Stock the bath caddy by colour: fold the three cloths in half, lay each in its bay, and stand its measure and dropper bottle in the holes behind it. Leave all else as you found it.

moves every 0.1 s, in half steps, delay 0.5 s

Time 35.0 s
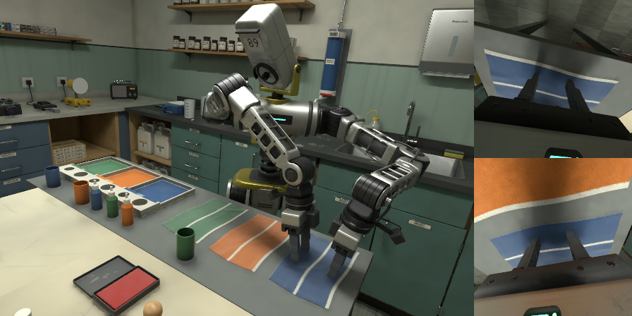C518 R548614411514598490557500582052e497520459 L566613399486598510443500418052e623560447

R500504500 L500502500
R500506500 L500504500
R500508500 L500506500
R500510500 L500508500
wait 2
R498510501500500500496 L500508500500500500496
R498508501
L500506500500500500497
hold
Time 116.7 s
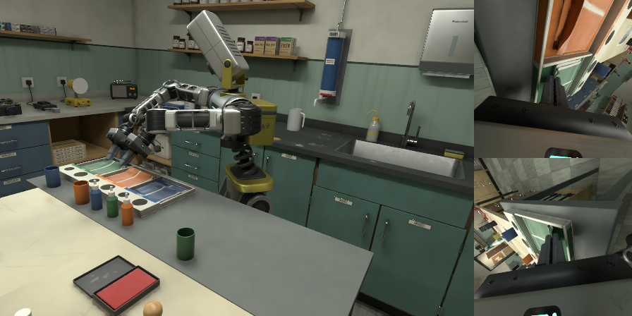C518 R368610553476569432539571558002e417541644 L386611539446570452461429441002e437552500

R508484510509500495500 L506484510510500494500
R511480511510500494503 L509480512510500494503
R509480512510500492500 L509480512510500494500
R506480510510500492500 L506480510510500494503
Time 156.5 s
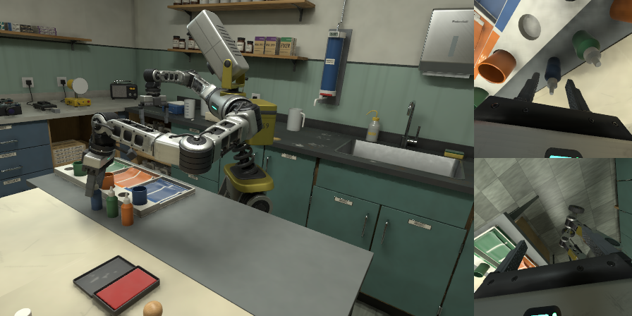C518 R407577597506600494575500566109e439528663 L398603456476597500502500400052e478558430

L500500500
hold
L500500500500500500495
hold
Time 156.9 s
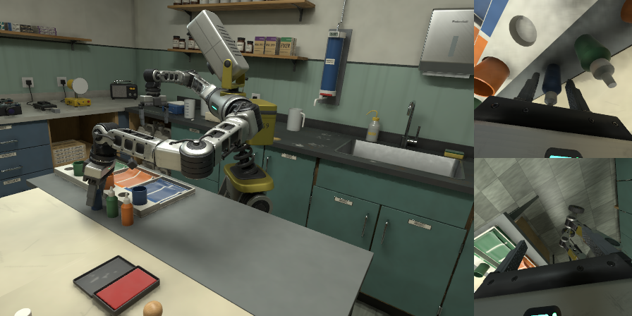C518 R407577597506600494575500566109e439528663 L398608456476597500502500400052e478560431

L500500500500500500495
hold
L500500500500500500495
hold
L500500500500500500495
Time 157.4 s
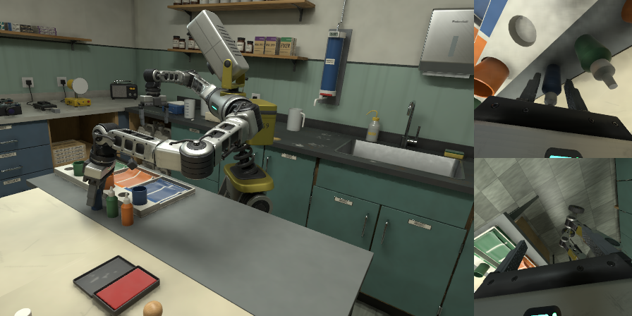C518 R407577597506600494575500566109e439528663 L398608456476597500502500400047e478560431

hold
L500500500500500500495
hold
hold
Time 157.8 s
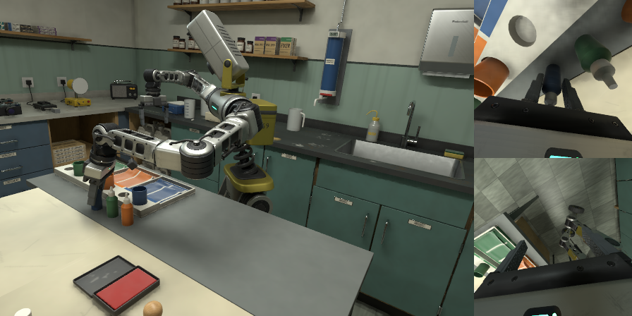C518 R407577597506600494575500566109e439528663 L398608456476597500502500400037e478560431

hold
L500500500500500500495
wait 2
L500496500
L498490501
L498480501
L501474502
L503470501
L505470502
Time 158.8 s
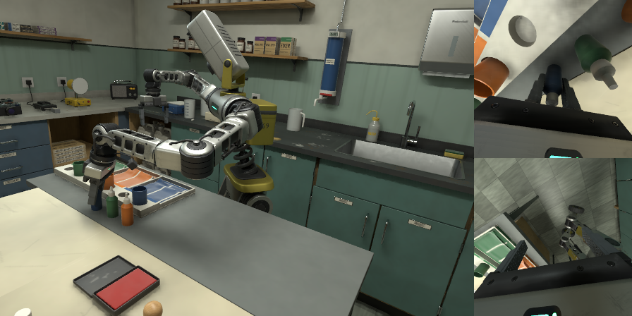C518 R407577597506600494575500566109e439528663 L398608456476597500502500400031e478560431

L511470511
L517472517
L523480521
L526488522
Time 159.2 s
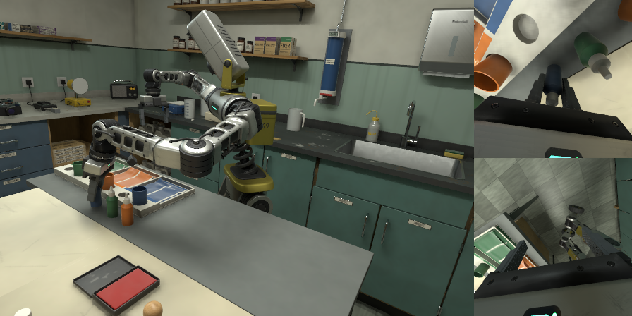C518 R407577597506600494575500566109e439528663 L398604456476597500502500400031e478558430

L526494524
L528498523
L528500523
L528500523
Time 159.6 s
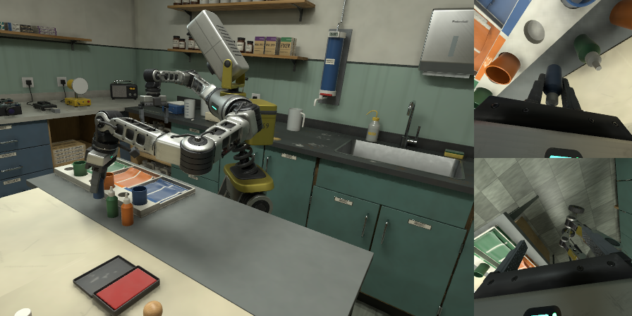C518 R407577597506600494575500566109e439528663 L400598459476597499502500400031e479557430

L528500522
L524504518e509494496
L519510516
L514516514
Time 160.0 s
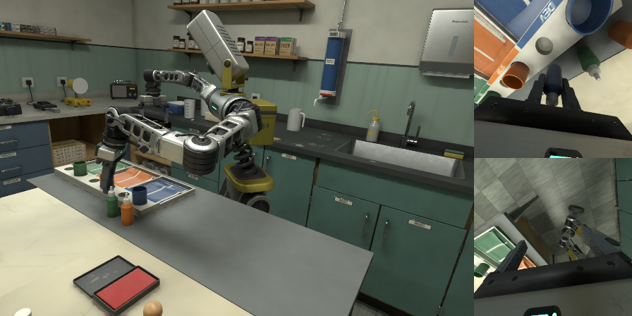C518 R407577597506600494575500566109e439528663 L406597464476597499502500400031e481557428

L510518509
L506512504
hold
hold
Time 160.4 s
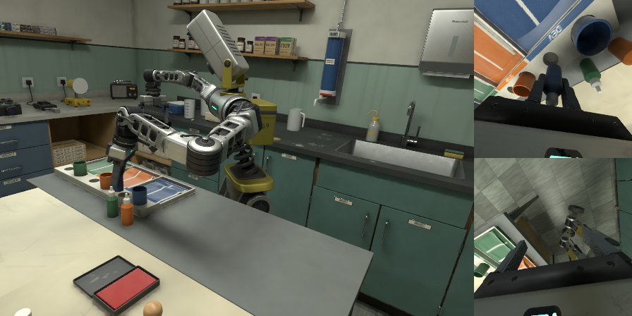C518 R407577597506600494575500566109e439527663 L412597468476597499502500400031e483556428

hold
L498500501
L499502503
L501504502
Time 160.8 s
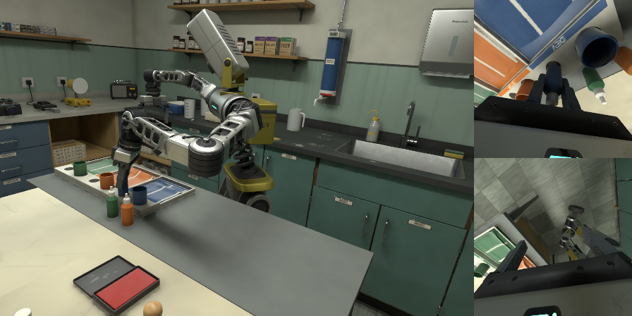C518 R407577597506600494575500566109e439527663 L414600470476597500502500400031e484557427

L501506502
L500508500
L500508500
L500508500
L502508499
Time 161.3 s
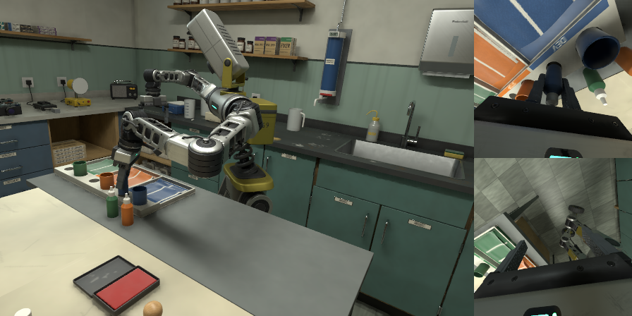C518 R407577597506600494575500566109e439527663 L413601470476597500502500400031e484558428

hold
L500502500
hold
hold
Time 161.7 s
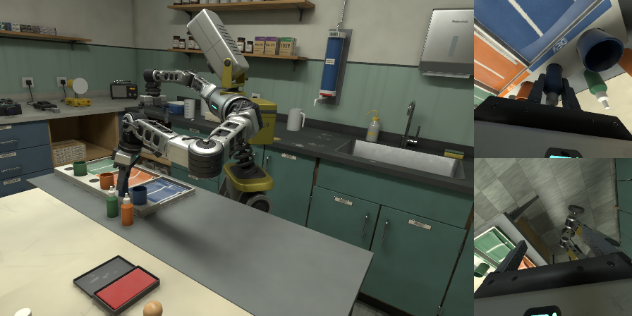C518 R407577597506600494575500566109e439527663 L413602470476597500502500400031e484558428

L500500500
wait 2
L500502500
L500504500
L500508500
L500510500
L500512500
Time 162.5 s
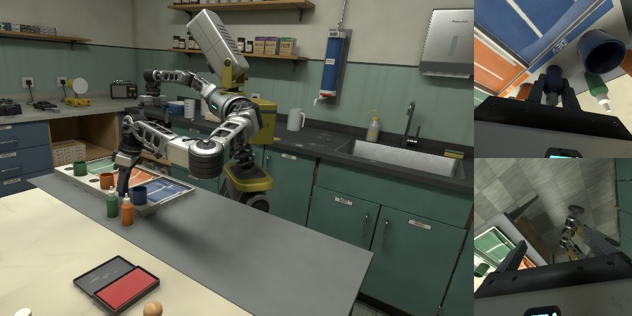C518 R407577597506600494575500566109e439527663 L413603470476597500502500400031e484559428

L500512500
L500510500
L500506500
hold
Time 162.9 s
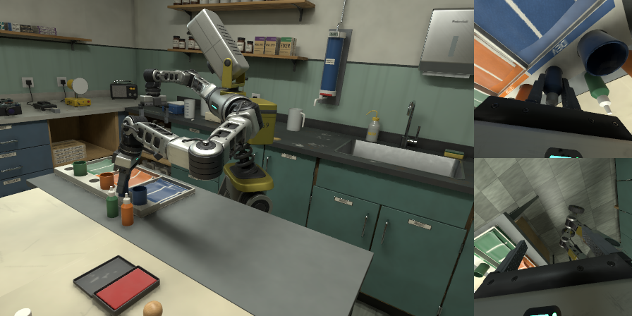C518 R407577597506600494575500566109e439527663 L413605470476597500502500400031e484559428

hold
L500500500
hold
L500500500500500500515
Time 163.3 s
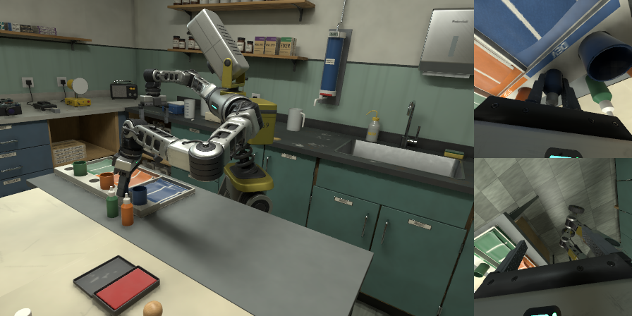C518 R407577597506600494575500566109e439527663 L413607470476597500502500400031e485560428

hold
hold
hold
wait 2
L500498500
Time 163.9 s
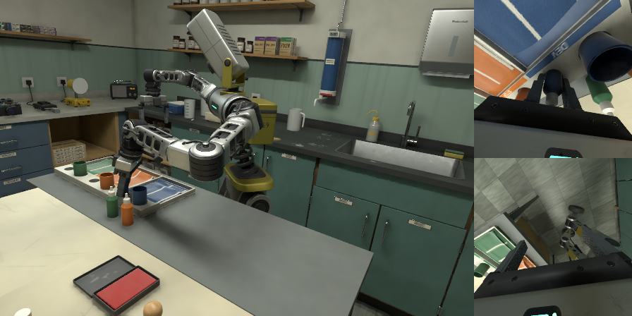C518 R407577597506600494575500566109e439527663 L413607470476597500502500400046e485560428

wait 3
L500494500
L500486500500500500505
L502472499
L504460499
L506450498
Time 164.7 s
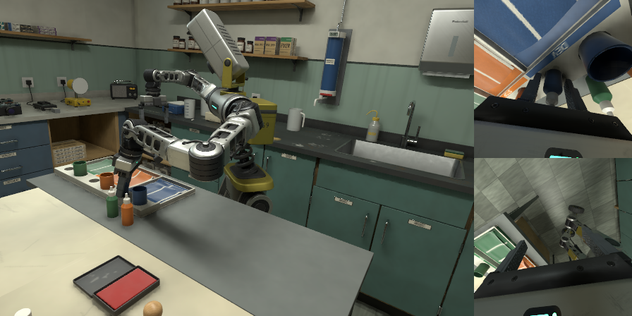C518 R407577597506600494575500566109e439527663 L413607470476597500502500400046e485560428

L507444497
L513442489
L517444478500500500504
L520456469
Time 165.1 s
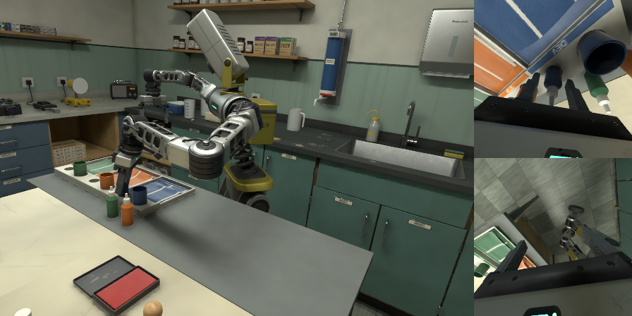C518 R407577597506600494575500566109e439527663 L414601470476597500502500400051e484558427

L522472462500500500497
L522488453
L524498446
L524502441
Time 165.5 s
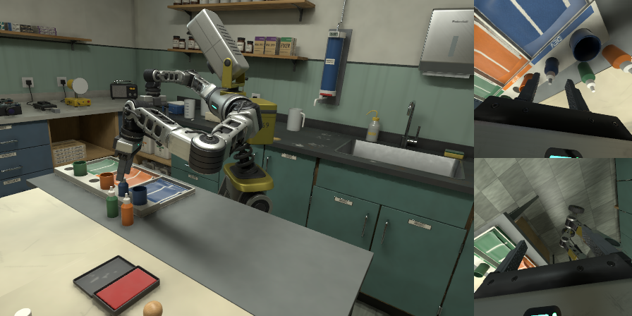C518 R407577597506600494575500566109e439527663 L416589468476597500502500400055e486553426

L523502438
L522502440
L519504443
L514512452
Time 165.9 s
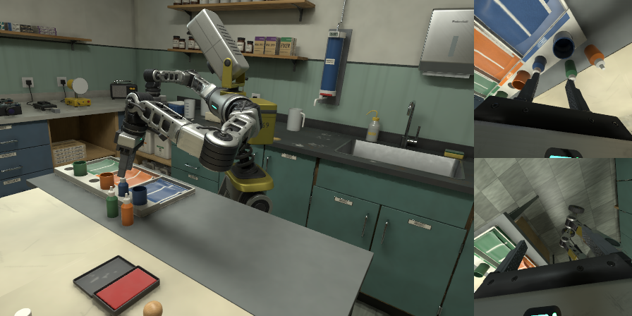C518 R407577597506600494575500566109e439527663 L421586458476597500502500400052e495551423

L510524460
L507540467
L506556476
L504562488
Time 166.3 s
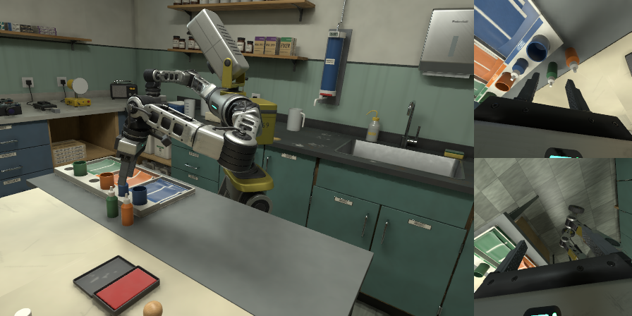C518 R407577597506600494575500566109e439527663 L426586445476597500502500400052e505550421

L502558495
L500552500
L500546500
L500534500
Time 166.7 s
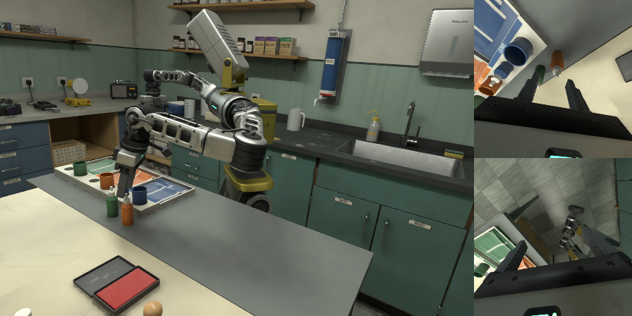C518 R407577597506600494575500566109e439527663 L428594438476597500502500400052e510550421

L500520500
L501510502
hold
hold
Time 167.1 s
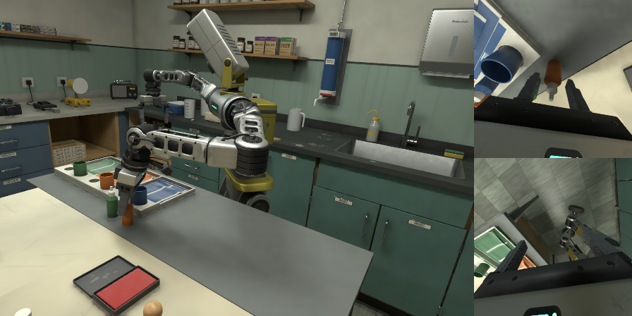C518 R407577597506600494575500566109e439527663 L428606438476597500502500400052e511553422

hold
L500498500500500500495
hold
L500500500500500500495
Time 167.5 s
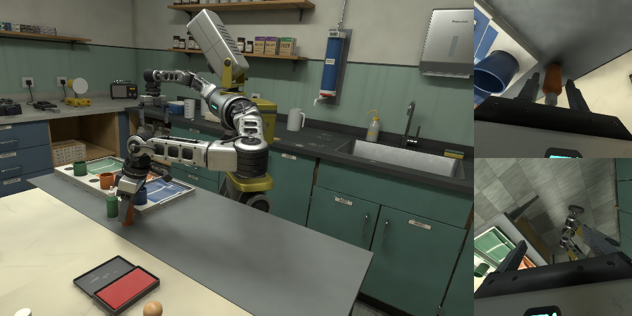C518 R407577597506600494575500566109e439527663 L428608438476597500502500400052e512553422

hold
L500500500500500500497
hold
L500500500500500500495
hold
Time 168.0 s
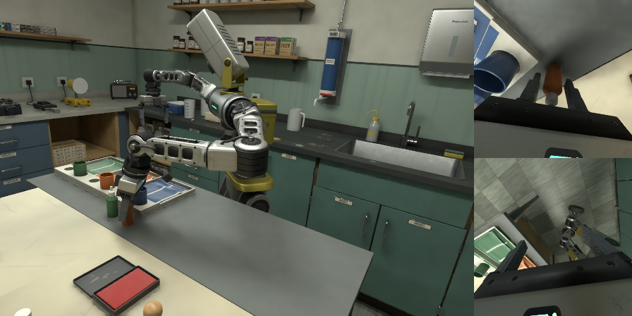C518 R407577597506600494575500566109e439527663 L428608438476597500502500400043e512553422

L500500500500500500495
hold
L500500500500500500495
hold
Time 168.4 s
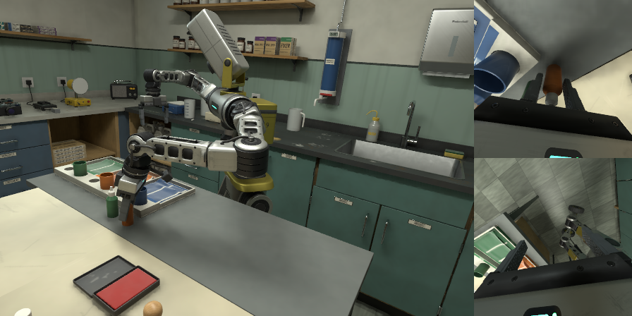C518 R407577597506600494575500566109e439527663 L428608438476597500502500400035e512553422

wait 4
L500492500
L500482500
L499468498
L500456500
L500444500
L499436503e495482498
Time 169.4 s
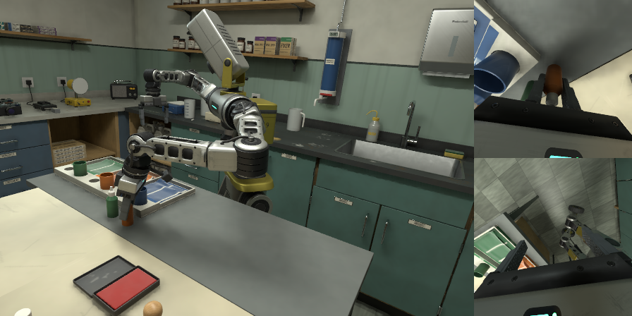C518 R407577597506600494575500566109e439527663 L428608438476597499502500400031e512553422

L492432507
L487434516
L478442526
L471452530
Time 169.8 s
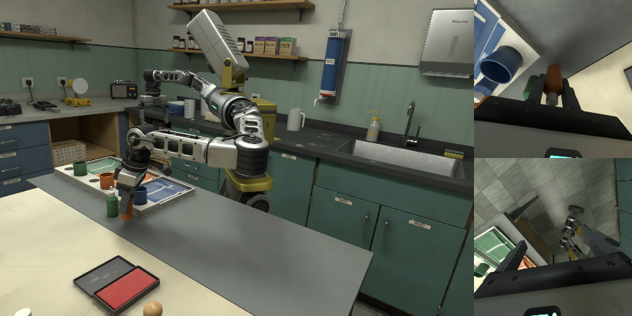C518 R407577597506600494575500566109e439527663 L428601438476597500502500400031e511551421

L467468536
L465482542
L460488547
L457490551
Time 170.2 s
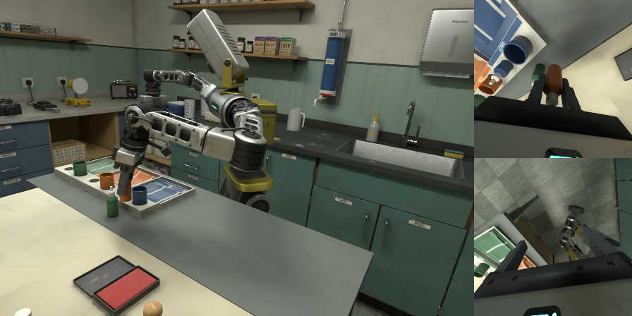C518 R407577597506600494575500566109e439527663 L426587440476597499502500400031e506549421

L454494554e436496518
L453496555
L453496555
L454500554
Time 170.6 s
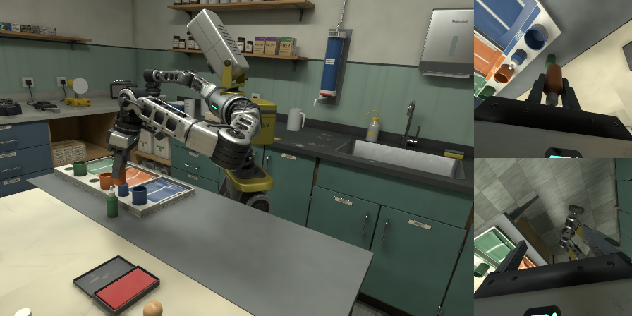C518 R407577597506600494575500566109e439527663 L419580448476597500502500400031e494550423

L454502552
L454504552
L456506553
L456508553
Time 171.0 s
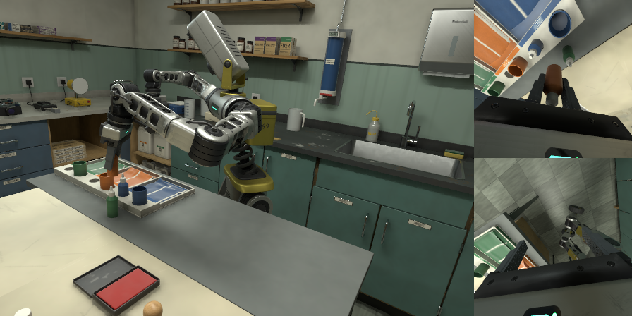C518 R407577597506600494575500566109e439528663 L409579460476597499502500400031e480549428

L456510551
L456512551
L459514548
L460516546
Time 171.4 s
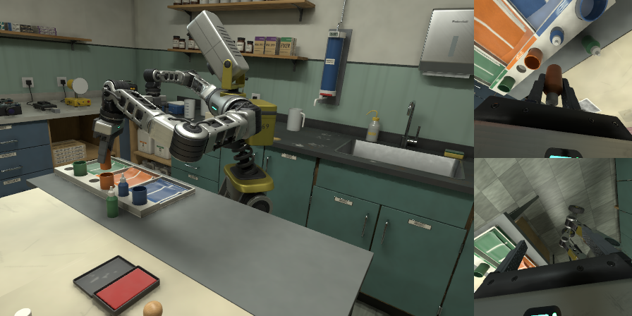C518 R407577597506600494575500566109e439528663 L399580471476597499502500400031e468550435

L461522543
L464530540
L468542534e477510530
L475552525e485514523
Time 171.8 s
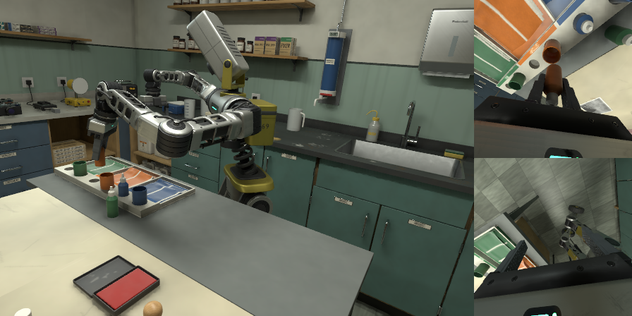C518 R407577597506600494575500566109e439528663 L390582482476597499502500400031e458550443

L486552514
L495548504
L500536500
L500522500
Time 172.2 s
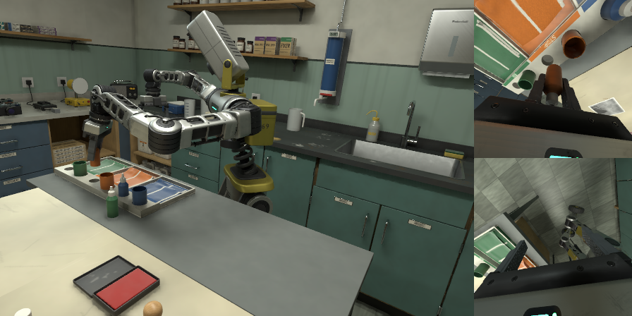C518 R407577597506600494575500566109e439528663 L382588491476597499502500400031e451552451

L501510502
hold
hold
hold
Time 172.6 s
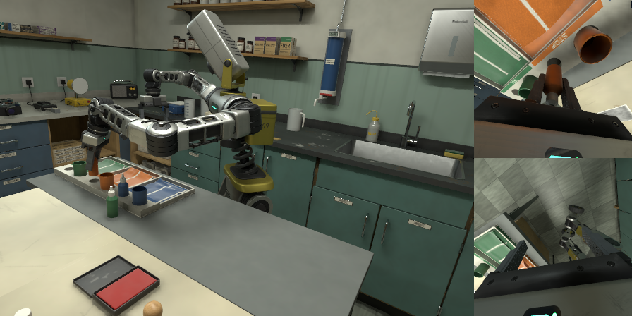C518 R407577597506600494575500566109e439528663 L379598493476597500502500400031e451556453

L499500498
hold
L498504501
L498506501
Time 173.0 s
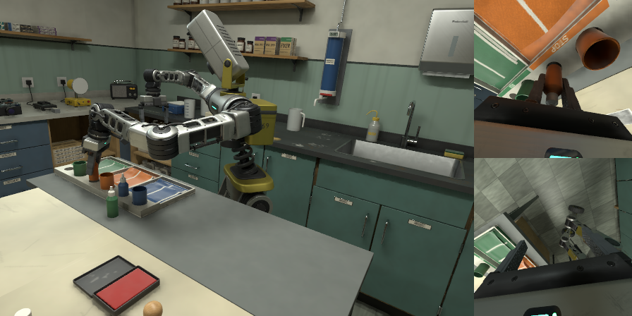C518 R407577597506600494575500566109e439528663 L379600493476597499502500400031e451557453

L498508501
L499506498
L500506500
L502506499
L500506500
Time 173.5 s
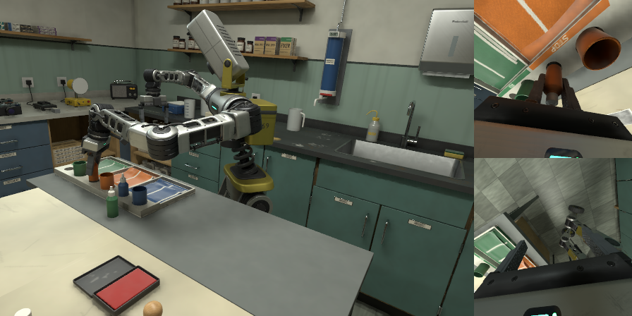C518 R407577597506600494575500566109e439528663 L379601493476597500502500400031e451557453

L499504498
hold
hold
hold
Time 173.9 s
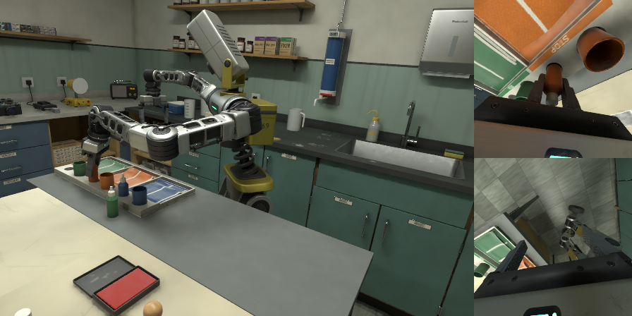C518 R407577597506600494575500566109e439528663 L379603493476597500502500400031e451558453

L500502500
L500504500
L500508500
L500510500
L500512500
L500512500
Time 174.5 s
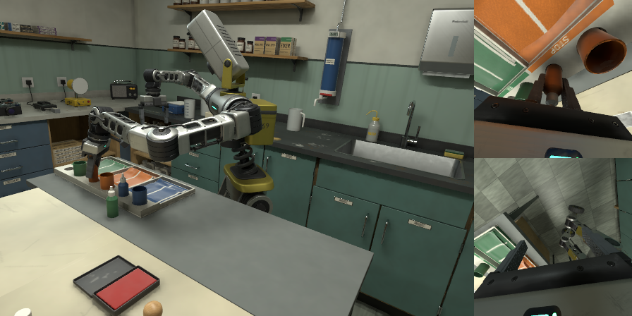C518 R407577597506600494575500566109e439528663 L379603493476597500502500400031e451558453

L500510500
L500506500
hold
hold
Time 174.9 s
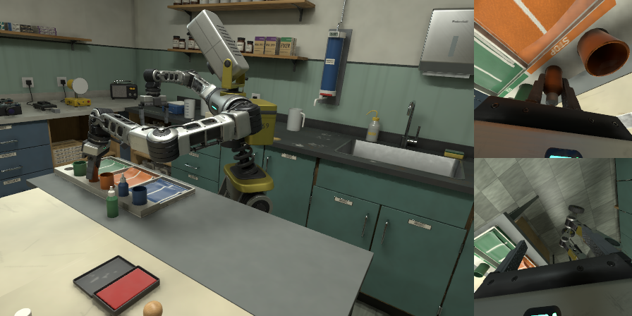C518 R407577597506600494575500566109e439528663 L379605493476597499502500400031e452559453

hold
L500502500500500500515
hold
hold
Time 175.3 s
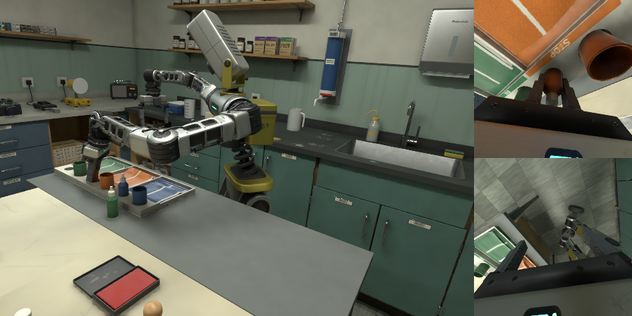C518 R407577597506600494575500566109e439528663 L379607493476597500502500400031e452560453

hold
L500498500
hold
L500498500
hold
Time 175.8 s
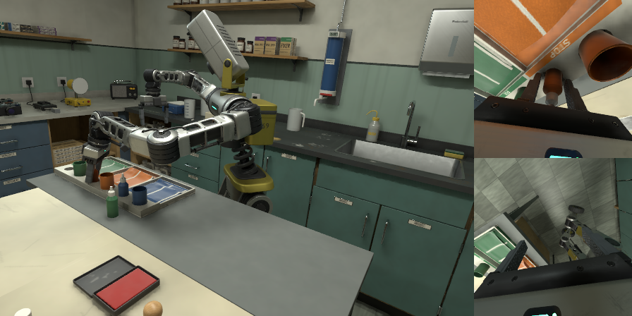C518 R407577597506600494575500566109e439528663 L379607493476597500502500400046e452560453

hold
L500492500
L502480499500500500503
L504464500
L504450500500500500505
L508442499501500502500
L512440493500500504500
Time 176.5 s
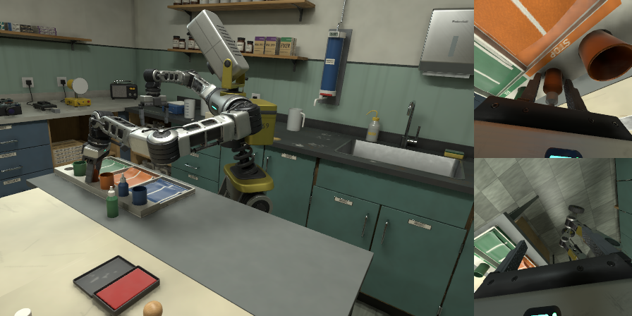C518 R407577597506600494575500566109e439528663 L379607493476597500502500400046e452560453

L518438476500500506500e518470469
L523444459499500509500
L528462451500500511500
L531482447500500511500
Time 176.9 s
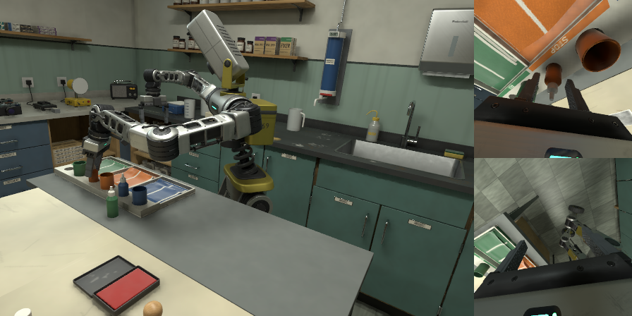C518 R407577597506600494575500566109e439528663 L379598493476597500502500400051e452556452

L534494444499502509500
L540498442499502509500
L543500440502502510500
L545500440500502511500
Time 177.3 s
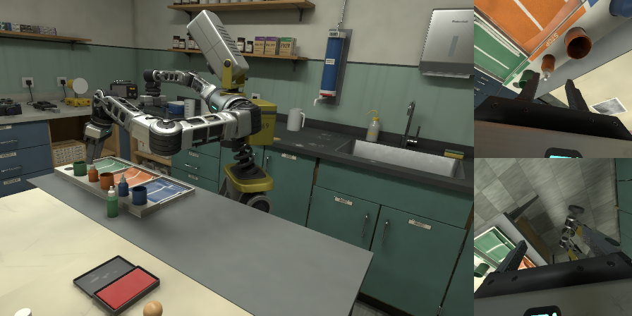C518 R407577597506600494575500566109e439528663 L384586487470595499502500400051e457551444

L545500438500502511500
L543500438500502511500
L542500441500502511500
L539500444499502509500
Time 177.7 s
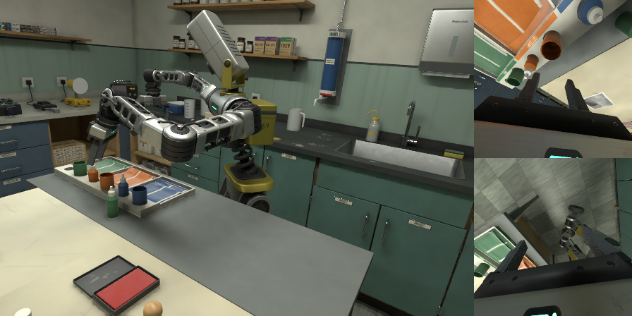C518 R407577597506600494575500566109e439528663 L392584475463593499501500400051e471553434

L536502448501500508500e574490480
L533512453501500508500e571486483
L530532456501500508500
L524554463500500506500
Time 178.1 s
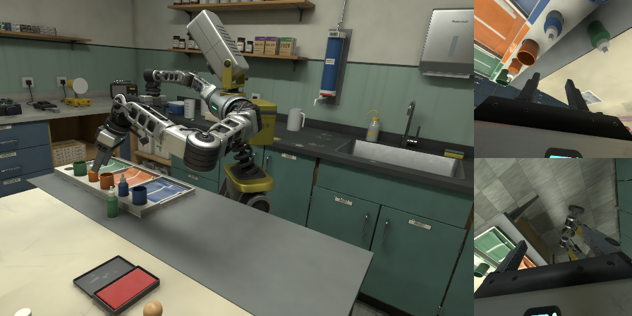C518 R407577597506600493575500566109e439528663 L401584462455589500499500400051e488554425

L515564477
L505566492
L501562497
L500556500
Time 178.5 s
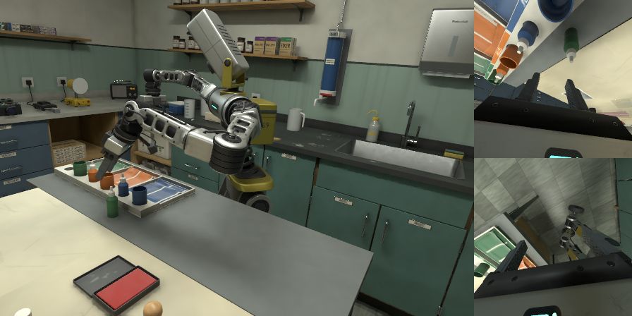C518 R407577597506600494575500566109e439529663 L409586451449586500499500400051e503552422

L503542501
L500526500
L500510500
L500504500
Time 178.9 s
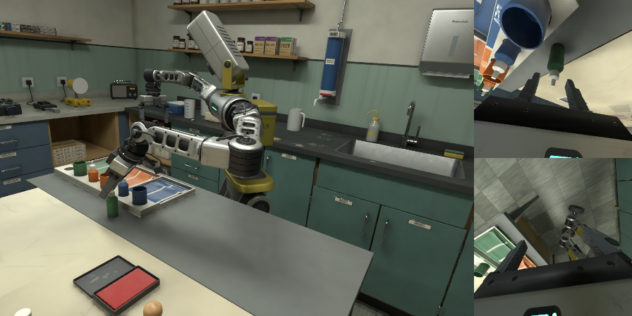C518 R407577597506600494575500566109e439528663 L411599447447585501499500400051e508554422

hold
hold
L500500500500500500495
hold
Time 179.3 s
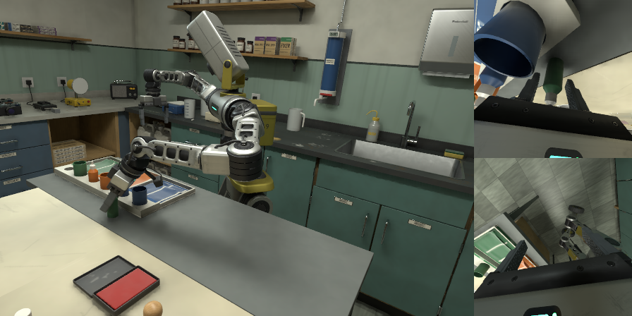C518 R407577597506600494575500566109e439528663 L411607447447585501499500400051e508556422

hold
L500500500500500500495
hold
hold
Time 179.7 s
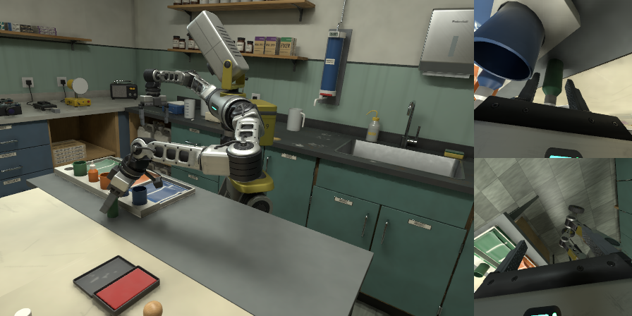C518 R407577597506600494575500566109e439528663 L411607447447585501499500400049e508556422

L500500500500500500495
hold
L500500500500500500495
hold
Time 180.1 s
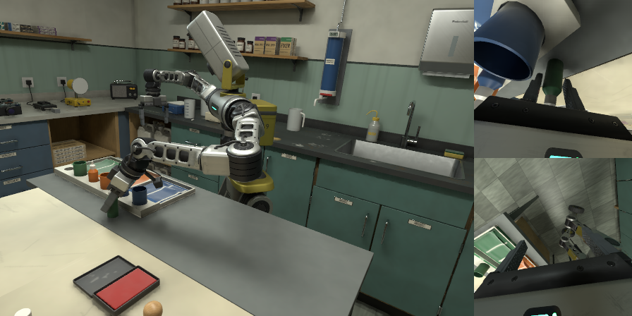C518 R407577597506600494575500566109e439528663 L411607447447585501499500400041e508556422

L500500500500500500495
hold
hold
hold
